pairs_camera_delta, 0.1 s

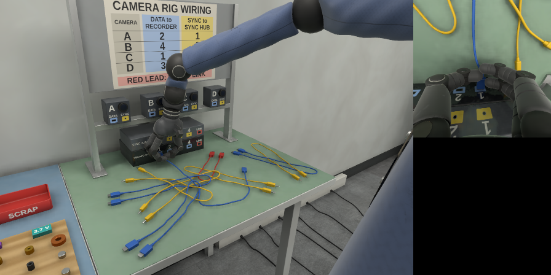R -167 82 1041, -22 90 39, -82 5 -58, 0, tips 0 -10 159, 15 4 159, -15 16 159. Base. Camera 1296, 2 -93 -38

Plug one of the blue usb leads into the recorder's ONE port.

position x=-4 y=-4 z=+7 rotation rx=+0.1 ry=+0.2 rz=+0.2 thumb thumb_x=+0 thumb_y=+15 thumb_z=-11 index index_x=+0 index_y=-11 index_z=-7 middle middle_x=+0 middle_y=-14 middle_z=-7 | base forward=+0 left=+0 turn_left=+0.0
